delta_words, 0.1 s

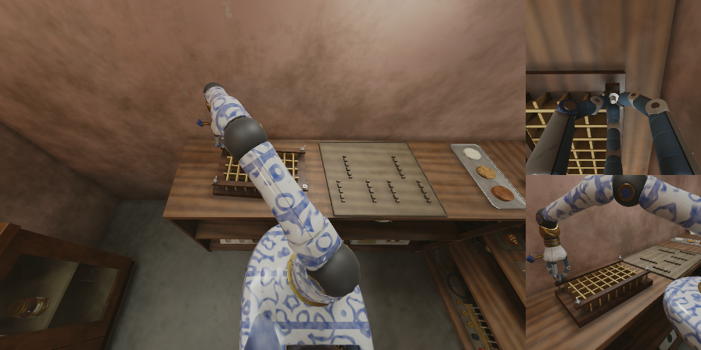R -167 634 577, 0 100 0, 57 1 82, 8, tips 0 -15 145, 15 7 146, -3 2 140. Base. Head 0 57. Camera 727, 0 84 54, 100 0 0

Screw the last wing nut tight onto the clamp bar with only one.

R left 2 near 4 cw 23 close 8t500507497i488494494m500500501 B500500500 E500500
